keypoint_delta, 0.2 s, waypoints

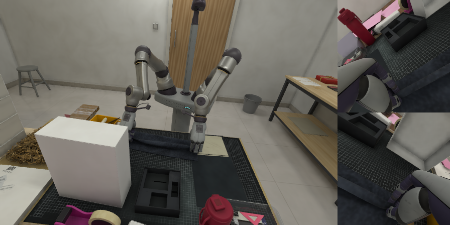R -166 613 745, 5 99 13, -30 14 -94, 3, tips 17 42 137, 23 62 138, 6 61 138, -13 62 135. L 169 607 680, 1 99 13, 10 -13 99, 3, tips 16 -40 136, 23 -59 139, 6 -60 138, -13 -62 135. Camera 654, 4 50 86, 100 -7 0

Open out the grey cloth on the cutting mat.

R500498496513495542484505453t500473499i502525499m500522499r498524499 L500498497503495543494505448t500525501i502474500m500475500r498479499
